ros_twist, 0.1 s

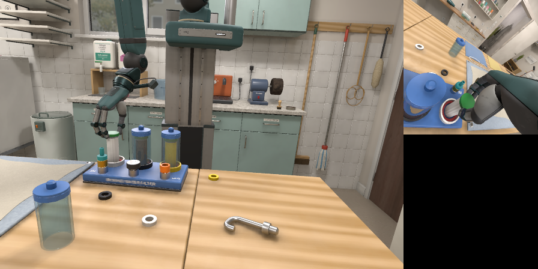R 418 -241 128, 0 0 -100, 81 -59 0, 34, tips 15 22 124, 21 71 125, 4 71 125. Base. Camera 1137 -35 325, -96 9 -26, 8 100 5

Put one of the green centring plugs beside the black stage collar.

twist: {linear: {x: 0.001, y: 0.000, z: 0.079}, angular: {x: 0.00, y: 0.00, z: 0.00}}
gripper: {position: 0.020}
thumb: {thumb_x: 0.000, thumb_y: 0.000, thumb_z: 0.000}
index: {index_x: 0.000, index_y: 0.000, index_z: 0.000}
middle: {middle_x: 0.000, middle_y: 0.000, middle_z: 0.000}
cmd_vel: {linear: {x: 0.000, y: 0.000}, angular: {z: 0.00}}
